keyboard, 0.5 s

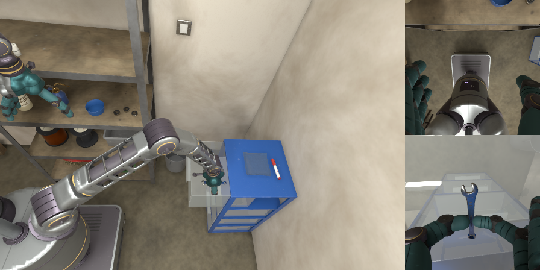R 250 1364 605, 18 97 13, -5 -12 99, 5, tips 0 -20 208, 37 140 226, 0 13 211, -37 140 226. L -638 865 686, 0 100 0, 100 0 5, 202, tips 0 120 232, 37 -117 234, 0 -117 234, -37 -117 234. Camera 2049, 10 81 58, 99 -13 0

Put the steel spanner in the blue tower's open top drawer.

R> f11 w1 x5
